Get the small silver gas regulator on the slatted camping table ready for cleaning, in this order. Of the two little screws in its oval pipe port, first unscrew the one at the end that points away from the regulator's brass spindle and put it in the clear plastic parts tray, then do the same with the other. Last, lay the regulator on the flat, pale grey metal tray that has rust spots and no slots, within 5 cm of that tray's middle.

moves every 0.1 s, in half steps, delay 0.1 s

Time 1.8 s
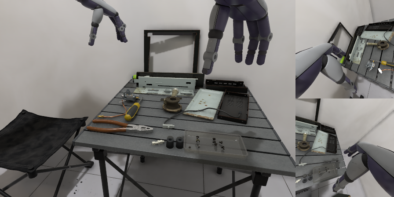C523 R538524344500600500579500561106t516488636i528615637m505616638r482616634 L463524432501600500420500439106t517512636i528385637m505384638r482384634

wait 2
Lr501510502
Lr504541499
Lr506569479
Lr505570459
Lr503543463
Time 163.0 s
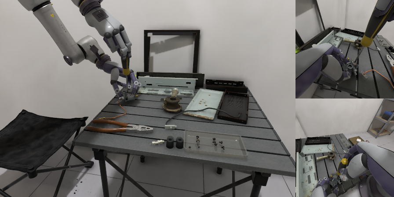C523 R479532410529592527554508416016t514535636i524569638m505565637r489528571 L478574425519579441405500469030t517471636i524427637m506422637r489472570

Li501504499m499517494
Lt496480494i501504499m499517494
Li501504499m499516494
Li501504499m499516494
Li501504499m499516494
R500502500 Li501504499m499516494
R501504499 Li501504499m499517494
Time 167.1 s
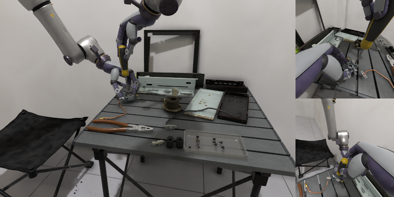C523 R479534412474596496450490586015t515536636i524570638m506565637r489528571 L478574425519579442405500469030t517471636i524427637m505421637r489472570

Li501504499m499516494
Lt495481494i501504499m499516494
R499498499 Li501504499m499516494
R499490499 Li501504499m499516494
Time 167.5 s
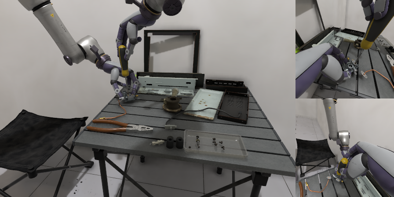C523 R479534412474596495450490586015t515536636i524570638m505565637r489528571 L478574425519579442405500469030t517471636i524427637m505421637r489472570

R500484500501512501500 Lt495480494i501504499m499517494
R503484500503532506500 Li501504499m499517494
R501486499503542506500t501523491m500494498 Lt496479494i501504499m499517494
R502494496501542504500 Li501504499m499517494
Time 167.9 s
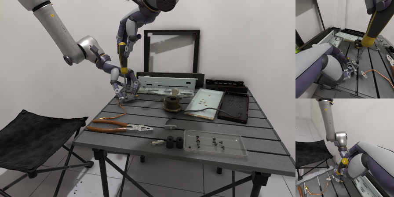C523 R479531412471596500460488591015t513536636i524570638m505565637r489528571 L478574425519579441405500469031t517471636i524427637m506421637r489472570

R502500493500540503500 Li501504499m499517494
R500502494500538503500t503522492i499482494 Li501505499m499517494
R499500499499538501500 Li501505499m499517494
R500500500499540501500 Li501505499
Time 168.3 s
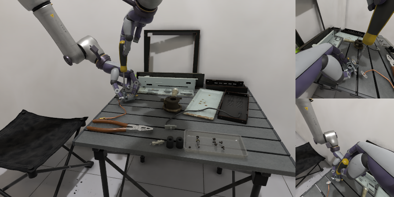C523 R479530412469595510490486599015t512536635i524569638m506566638r489528571 L478574425519579441405500469030t517471636i524427637m506421637r489472570

R500498497500542503500t503521493i499483494 Li501505499
R500500497501546504500i499483494m500494498 Li501505499
R500500500500546503500t503520493i499484494m500495498 Li501504499
R497500500500552503500 Li501504499
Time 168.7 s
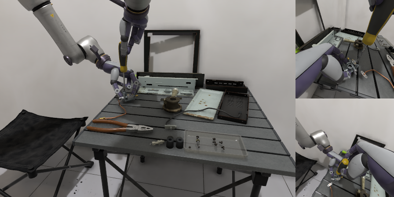C523 R479530411471593520522486597015t512536636i524569638m505566638r489528571 L478574425519579441405500469030t517471636i524427637m505421637r489472570

R497498500501560504500t504519494 Li501504499
R500500500500564506500 Li501504499m499517493
R499500499500570506500 Li501505499m499517493
R496500501500578506500 Li501505499m499517493
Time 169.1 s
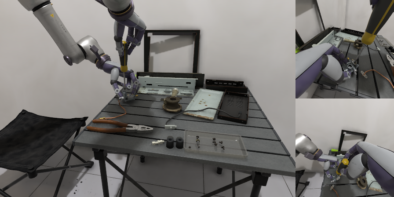C523 R480530411478592532562488578016t513535636i524569638m505566637r489528571 L478574425519579441405500469031t517471636i524427637m505421637r489472570

R496500501498584507500t504521493 Li501505499m499517493
R496500498500588508500 Li501505499m499517493
R496498501500588508500 Li501505499
R493500501500594508500 Li501505499
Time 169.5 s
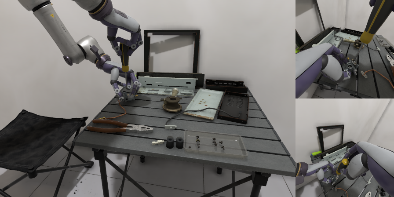C523 R480530410495591541596493527016t513535636i524569638m505565637r489528571 L478574425519579441405500469030t517471636i524427637m505422637r489472570

R493500501501600510500 Li501505499
R494500503501604513500 Lt496478494i501505499m499517494
R496500504501604513500 Li501505499m499517494
R496500504501594513500 Li501504500m499517494
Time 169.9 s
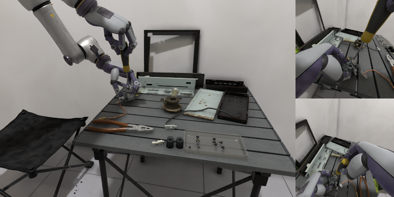C523 R479530410517592536589501455016t513535636i524569638m506565637r489528571 L478574425519579442405500469030t517471636i524427637m506422637r489472570

R494500503501574510500 Lt496479494i501504500m499517494
R497504503500546506500 Lt496480494i501504499m499517494
R501508501500520503500 Lt496482495i501503499m499516494
R504510502 Lt496483495i501503499m499515494
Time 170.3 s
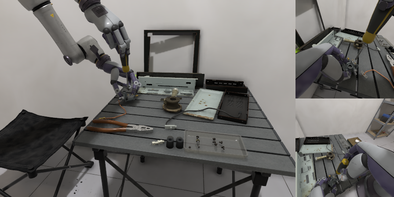C523 R478530410528593523552506415015t513535636i524569638m505565637r489528571 L478574425519579442405500469030t517471636i524427637m506421637r489472570

R501510501t505522492i499484494 Li501503500m499515495
R500508500 Li501503499
Lt496482495i501503499m499515494
Li501503499m499515494
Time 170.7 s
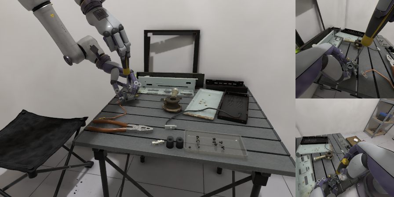C523 R478532410528593523550506414015t513535636i524569638m505565637r489528571 L478574425519579441405500469031t517471636i524427637m505421637r489472570

Rt504522492i499482494m500494498 Lt496481495i501503499m499516494
Lt496479494i501505499m499517494
R504498504497500503500 Li501505499m499517494
R507496507494500505500 Li501505499m499517494
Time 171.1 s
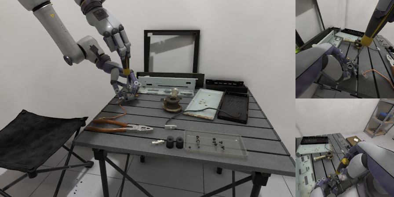C523 R478533410528593523550506414015t514536636i524570638m506565638r489528571 L478574425519579441405500469031t517471636i524427637m505421637r489472570

R504496504494500505500 Lt497479494i501505499m499517494
R500498500t503521493i499483494m500495498 Li501505499m499517494
R499502499 Li501504499m499517494
R499506499t503520493i499483494m500496498 Li501504499m499517494
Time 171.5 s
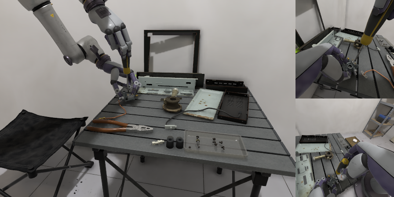C523 R479532411525595520550505414015t514536636i524570638m506565638r489528571 L478574425519579442405500469031t517471636i524427637m505422637r489472570

R500508500 Li501504499m499517494
Rt503519494i499484494 Li501504499m499517494
Li501504499m499517494
Li501504499m499517494
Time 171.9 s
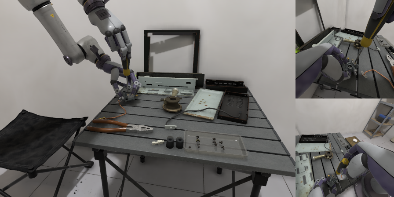C523 R479533411525595520550505414015t514535636i524570638m506565637r489528571 L478574425519579442405500469031t517471636i524427637m505421637r489472570

Rt503521493i499484494 Li501505499m499517494
R499500499 Li501505499m499517494
R499502499 Li501505500m499517494
R497504500 Li501505499m499517494
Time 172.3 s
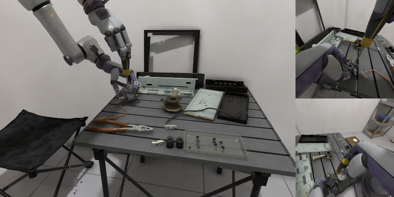C523 R479533410525595520550505414015t514535636i524569638m506565637r489528571 L478574425519579442405500469031t517471636i524427637m505421637r489472570

R499508501t504522492i499483494m500495498 Li501504499m499517494
R500506500i499483494 Lt496480494i501504499m499516494
Ri499483494 Lt496481495i501503499m499516494
Li501503499m499516494
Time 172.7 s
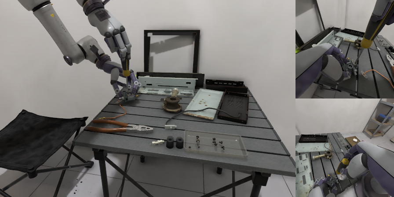C523 R479534410525595520550505414015t514535636i524569638m505565637r489528571 L478574425519579442405500469031t517471636i524427637m506421637r489472570

Rt504523492 Li501503499m499516494
Li501504499m499516494
R501504499500486500500 Lt496480494i501504499m499517494
R501504499500468497500 Li501504499m499517494
R501504499499446493500 Lt496479494i501504499m499517494
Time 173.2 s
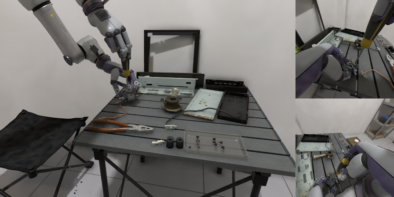C523 R479534410524595522556505418015t514535636i524569638m505565637r489528571 L478574425519579442405500469031t517471636i524427637m505421637r489472570

R503504500498424491500 Li501504499m499517494
R503504500496410490500t503522492 Li501504499m499517494
R503502500496406490500 Li501504499m499517494
R503502500496404490500 Li501504499m499517494
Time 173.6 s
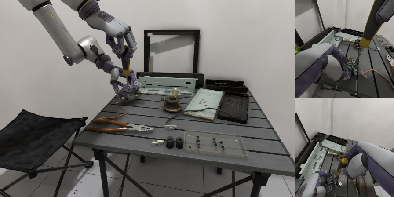C523 R479534411514594532593499462015t515535636i524569638m506564637r489528571 L478574425519579442405500469031t517471636i524427637m505421637r489472570

R501504499498404489500 Li501504499m499517494
R503504497499402490500 Li501504499m499517494
R503502500499404490500 Li501504499m499517494
R501502501498408489500 Li501504500m499517494
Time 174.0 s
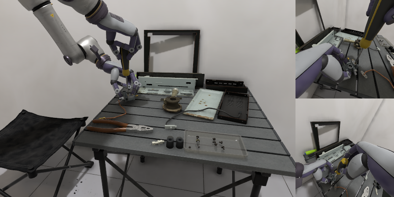C523 R480534411497594534594491534015t515535636i524570638m505564637r489528571 L478574425519579442405500469031t517471636i524427637m506421637r489472570

R501502504498410489500 Li501504500m499517494
R503502503499414490500t501522492m500497499 Li501504499m499517494
R504502504499420493500 Lt496480494i501504499m499517494
R503502503499424493500 Lt496482495i501503499m499516494
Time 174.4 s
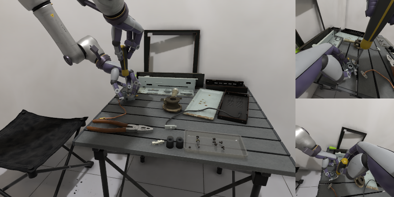C523 R479534411484595525552487585015t515535636i524570638m505564637r489528571 L478574425519579442405500469030t517471636i524427637m505421637r489472570

R504502502500432494500 Li501503499m499516494
R501502501500438494500 Li501503499m499516494
R501502504500446494500 Li501503499m499516494
R500502503502454496500 Lt496480494i501504499m499516494
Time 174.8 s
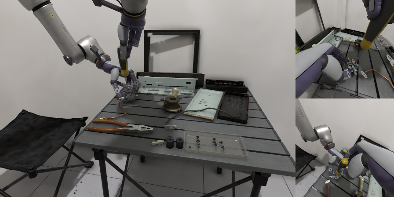C523 R479534411479597514504487599015t515536636i524570638m506564637r489528571 L478574425519579442405500469031t517471636i524427637m506421637r489472570

R503504500503458497500 Lt496479494i501504499m499517494
R503502503501458499500 Li501505499
R500502506500460497500t501521493 Lt496478493i501505499
R498502504500462497500 Li501505499
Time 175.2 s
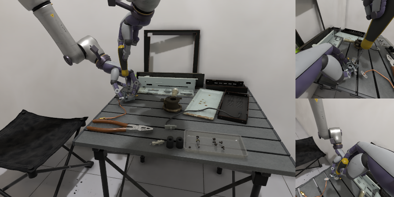C523 R479534411479598506471488595015t515536636i524570638m506565637r489528571 L478574425519579442405500469031t517471636i524427637m506421637r489472570

R500504500501466499500 Li501505499
R503504500500470500500 Lt496479494i501505499m499517494
R500504500500482500500 Li501505499m499517494
Li501505499m499517494
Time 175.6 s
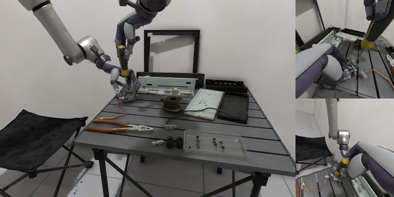C523 R479534411481598501449489585015t514536636i524570638m505565637r489528571 L478574425519579442405500469030t517471636i524427637m506421637r489472570

R500504500501498501500 Li501505499m499517494
Lt496480494i501504499m499517494
Li501504499m499517494
R499502501 Li501504499m499517494
R499496501 Li501504499m499517494
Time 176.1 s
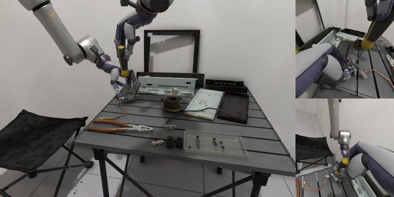C523 R479534411481598501448489585015t514536636i524570638m505565637r489528571 L478574425519579442405500469030t517471636i524427637m506421637r489472570

R500488503 Li501504499m499517494
R503482503501514504500t501520493i499483494 Li501504499m499517494
R501482504501530504500 Li501504499m499517494
R501488499501538504500 Li501504499
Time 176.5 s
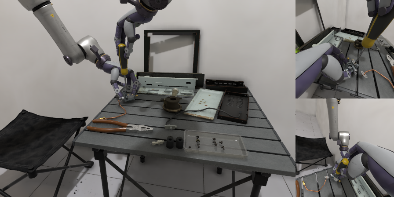C523 R479532411480598502452488587015t513536636i524569638m505565637r489528571 L478574425519579442405500469030t517471636i524427637m506421637r489472570

R502494496501538504500 Lt496479494i501505499m499517493
R502498496500538503500 Li501505499m499517493
R497500500499536501500 Li501505500m499517494
R500500497500534503500 Li501505500m499517494
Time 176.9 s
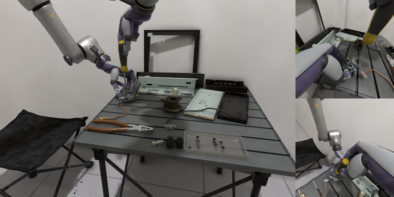C523 R479530411477597509479486597015t513536636i524569638m505565637r489528571 L478574425519579441405500469030t517471636i524427637m505421637r489472570

R500500500500538503500 Li501505499m499517494
R500500500500544503500 Lt495481495i501504499m499517494
R497500500500546503500 L499510496t495482495i501503499m499516494
R500498500500548503500 Lt495484496i501503499m499515495
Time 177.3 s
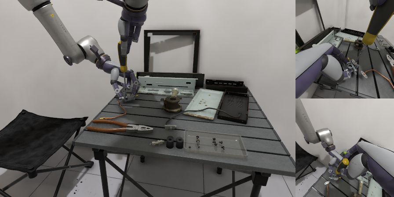C523 R479530411478596516509485599015t513536636i524569638m505565637r489528571 L478574425519579441405500469030t517471636i524427637m506421637r489472570

R498498504498558504500 Li501502499m499514495
R500500503500564506500 Li501502500m499514495
R497500503500570506500 Li501502500m499515495
R497500500500574506500 Lt496482495i501503500m499515495
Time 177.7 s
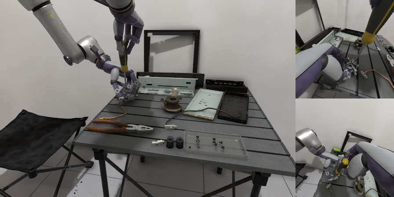C523 R479530411483595525549486586015t513536636i524569638m505565637r489528571 L478574425519579441405500469031t517471636i524427637m505421637r489472570

R496498501500578506500t504519493 Li501503499m499515495
R497498500501584507500 Lt496483495i501503499m499515495
R496500501500588508500 Li501502499m499514495
R499500499501592510500t504521493i499483494m499495498 Li501502500m499515495
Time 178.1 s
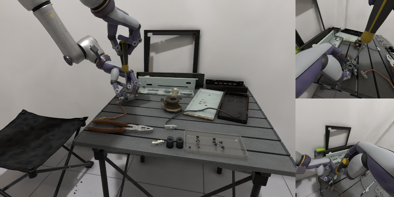C523 R479530411495594532589490544015t513536636i524569638m505565637r489528571 L478574425519579441405500469031t517471636i524427637m506421637r489472570

R499500501499594511500 Lt496481494i501503499m499516494
R496500504499598511500 Lt496479494i501504499m499517494
R497500503501600513500 Lt496480494i501504499m499517494
R497500503501600513500 Lt497479494i501505499m499517494
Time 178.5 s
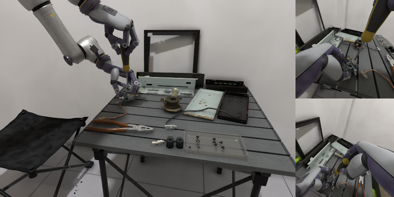C523 R479530411511595531597498475015t513536636i524570638m505565637r489528571 L478574425519579442405500469031t517471636i524427637m506421637r489472570

R500500503501594513500 Li501505499m499517494
R499502501501572510500 Li501505499m499517494
R500502500501548507500 Li501505499m499517494
R500504503500524503500 Li501505499m499517494
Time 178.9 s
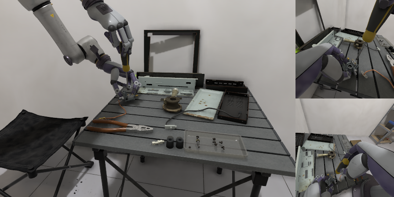C523 R479530410520596521560505420015t513536636i524570638m505565637r489528571 L478574425519579442405500469031t517471636i524427637m505421637r489472570

R501508501500508500500 Li501505499m499517494
R500510500 Li501505499m499517494
R503510500 Li501505499m499517494
R501508501 Li501505499m499517494
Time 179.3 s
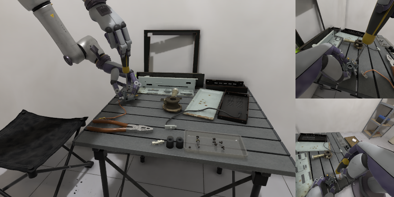C523 R479531410521596518550506414015t513536636i524570638m506565637r489528571 L478574425519579442405500469031t517471636i524427637m505421637r489472570

Li501505499m499517494
Li501504499m499517494
Li501504499m499517494
Li501504499m499517494
R500502500 Li501504499m499517494
R500508500 Li501505499m499517494
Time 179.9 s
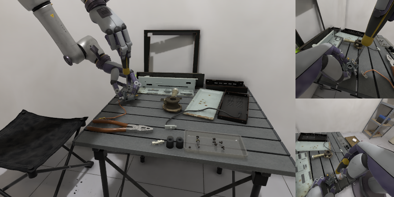C523 R479532410521596519550506414015t513536636i524570638m506565637r489528571 L478574425519579442405500469031t517471636i524427637m506421637r489472570

R500510500 Li501505499m499517494
R500510500 Li501505499m499517494
Li501505499m499517494
Li501504499m499517494
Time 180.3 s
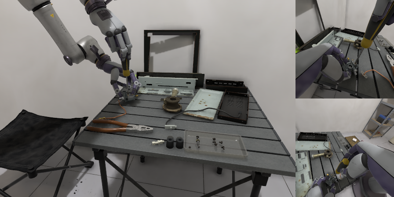C523 R479534410521596519550506414015t514536636i524570638m505565637r489528571 L478574425519579442405500469031t517471636i524427637m506421637r489472570

Li501504499m499517494
Li501504499m499517494
Lt496480494i501504499m499517494
R500504503499486499500 Li501504499
R500504500499466496500 Li501504499
R501504499499442493500 Li501504499
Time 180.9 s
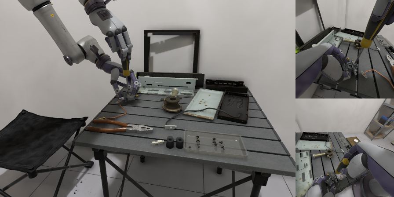C523 R479534411520596520557505418015t514536636i524570638m505565637r489528571 L478574425519579442405500469031t517471636i524427637m506421637r489472570

R504504499499422493500 Li501504499
R501502499498412491500 Li501504499
R500502497498406489500 Li501504499
R501502499498402489500 Lt496479494i501504499m499517493
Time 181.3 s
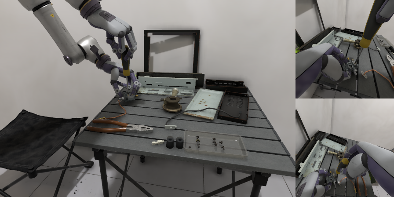C523 R479534411512595529593499463015t514536636i524570638m505564637r489528571 L478574425519579441405500469031t517471636i524427637m505421637r489472570

R501502501496404490500 Li501504499m499517493
R501502501498404489500 Li501505499m499517493
R501502501498404489500 Li501505499m499517494
R503504500499408490500 Li501505499
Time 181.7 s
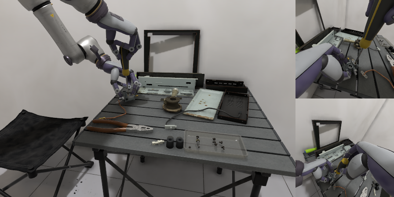C523 R479534411497595530593491536015t515536636i524570638m505564637r489528571 L478574425519579442405500469031t517471636i524427637m506422637r489472570

R503502503499412490500 Li501505499m499517494
R503502503499416490500 Li501505499m499517494
R504502502500420492500 Li501504499m499517494
R501502501500424492500 Li501504499m499517494
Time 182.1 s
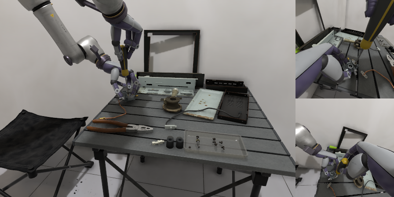C523 R479534411486596523550487586015t515536636i524570638m505564637r489528571 L478574425519579442405500469030t517471636i524427637m506422637r489472570

R501502504499432493500 Li501504499m499517494
R503502503500440494500 Li501504499m499517494
R504502502502448496500 Li501504499m499517494
R500502503502452496500 Li501504499m499517494
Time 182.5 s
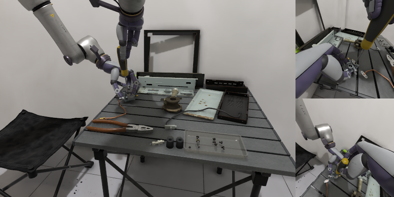C523 R479534411483598513502487599015t515536636i524570638m506564637r489528571 L478574425519579442405500469031t517471636i524427637m506422637r489472570

R500502506502456496500 Li501504499
R504502504501460499500t501521493i499482494m499497499 Li501504499m499517493
R503502503501462499500 Li501504499m499517493
R500502503501462499500 Li501505500m499517494
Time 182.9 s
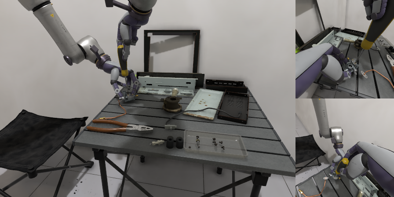C523 R479534411483598507469488594015t515536636i524570638m506564637r489528571 L478574425519579442405500469031t517471636i524427637m506422637r489472570

R500502503501466499500 Li501505499
R501504501500474500500t501519494 Li501505499m499517493
R501504499501486501500 Li501504499m499517494
Lt495480494i501504499m499516494
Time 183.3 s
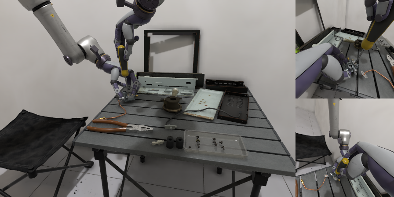C523 R479534411485599503449490585015t515536636i524570638m506564637r489528571 L478574425519579442405500469030t517471636i524427637m505422637r489472570

R500502503500500503500t500518494i499483494m500498499 Li501504499m499516494
Lt495481495i501504499m499516494
Rt500517494i499484494 Li501503499m499516494
Li501503499m499516494
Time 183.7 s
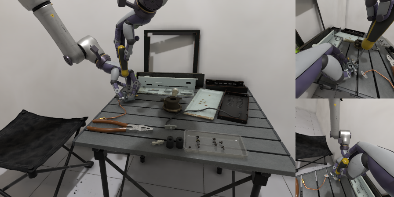C523 R479534411484599502448489585015t514536636i524570638m506565637r489528571 L478574425519579442405500469031t517471636i524427637m506422637r489472570

R500494503t501518494i499483494m500497499 Li501503499m499516494
R500486503501504501500t501520493i499482494m500496499 Li501504499m499516494
R500482503503518503500t502522492i499481493m500495498 Lt496480494i501504499m499516494
R500484503501532504500 Lt496479494i501504500m499517494
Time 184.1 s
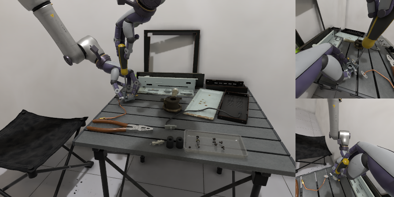C523 R478532411483599504451488586015t513536636i524569638m506565638r489528571 L478574425519579442405500469031t517471636i524427637m506422637r489472570

R500488500501536504500t503521493i499482494 Li501504500m499517494
R503494497501536504500 Li501504499
R503498500498536504500 Li501504499m499517494
R500500500500536503500t503519494i499483494m500496498 Lt496481495i501503499m499516494
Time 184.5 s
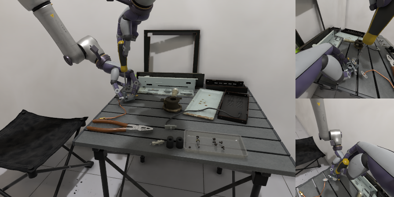C523 R479530411481598509476486596015t513536636i524569638m506565637r489528571 L478574425519579441405500469031t517471636i524427637m505422637r489472570

R499500501500538503500t503518494i499484494 Li501503499m499516494
R500498500500542503500t503517495m500497499 Li501503499m499515494
R500498500501548504500i499485495 Li501503500
R501498501501550504500 Lt496480494i501504499m499516494
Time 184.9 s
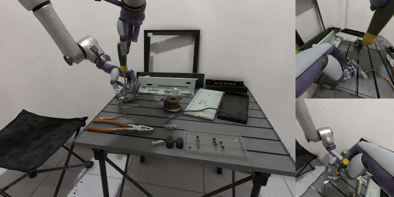C523 R479530411482597515506486599015t512535636i524569638m505565637r489528571 L478574425519579441405500469031t517471636i524427637m506422637r489472570

R503498503500556506500 Lt496479494i501504499m499517494
R500498503500564506500 Lt496480494i501504499m499516494
R500500503501570507500t504516495i499486495 Li501504499m499516494
R499500501501576507500 Li501504499m499516494
